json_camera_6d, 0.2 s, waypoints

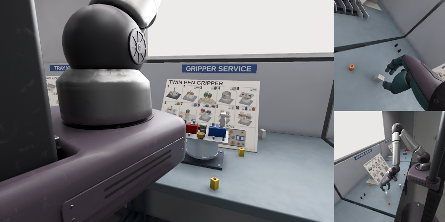R -204 75 687, -2 97 22, -16 -22 96, 26, tips 15 26 125, 24 67 125, 6 67 125, -10 40 66, -21 39 60. Base. Camera 311, 1 -97 -23
{"arm": {"position": [-0.204, 0.075, 0.687], "rotation": [-0.987, 0.016, -0.160, -0.160, -0.222, 0.962], "gripper": 0.026, "thumb": [0.015, 0.026, 0.125], "index": [0.024, 0.067, 0.125], "middle": [0.006, 0.067, 0.125], "ring": [-0.010, 0.040, 0.066], "little": [-0.021, 0.039, 0.060]}, "base": [0.000, 0.000, 0.000]}

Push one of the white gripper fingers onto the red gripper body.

{"arm": {"position": [-0.204, 0.088, 0.690], "rotation": [-0.978, 0.037, -0.204, -0.207, -0.226, 0.952], "gripper": 0.025, "thumb": [0.015, 0.026, 0.125], "index": [0.024, 0.067, 0.125], "middle": [0.006, 0.067, 0.125], "ring": [-0.010, 0.040, 0.066], "little": [-0.021, 0.039, 0.060]}, "base": [0.000, 0.000, 0.001]}
